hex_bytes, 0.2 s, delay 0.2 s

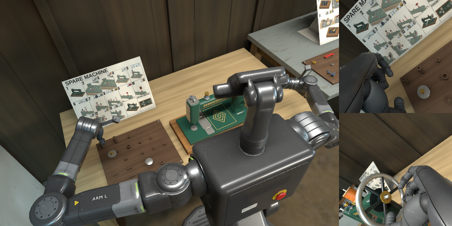R 384 848 914, -91 0 -42, -42 0 91, 30, tips 16 15 107, 16 78 108, 7 43 74, -10 40 66, -21 39 60. L -366 855 641, 0 100 0, 36 0 -93, 27, tips 16 -18 106, 16 -76 107, 6 -43 74, -10 -40 66, -21 -39 60. Base. Camera 1036, -6 75 66, 100 8 0

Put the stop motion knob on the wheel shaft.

80275D803800800800B038008008008008008008008008008008008008008008008028057FD800800800B94800800800800800800800800800800800800800800800800800800
